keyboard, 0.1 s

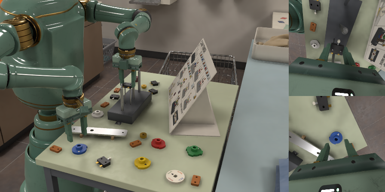R -228 594 904, 0 100 0, -68 0 -73, 48. L -66 524 1183, 0 100 0, 94 0 -35, 40. Base. Camera 662, 0 44 90, 100 0 0

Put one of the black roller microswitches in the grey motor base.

L> f3 x12
